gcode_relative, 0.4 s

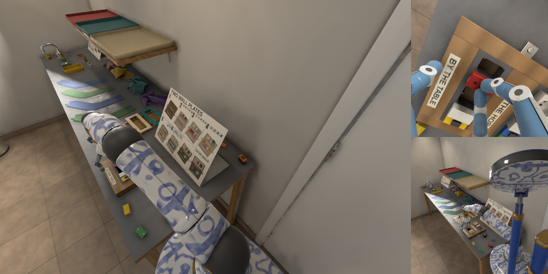R 671 98 61, 1 0 -100, 1 -100 0, 39, tips 0 -63 147, 9 6 146, -7 6 146. Base. Head -39 45. Camera 2 99 743, 55 -44 -70, -63 -78 0

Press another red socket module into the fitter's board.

G91 G1 X0.0 Y0.2 Z26.0 A0.0 B0.0 C0.0 S39.7
M100 (middle) -1.4 0.0 -0.6
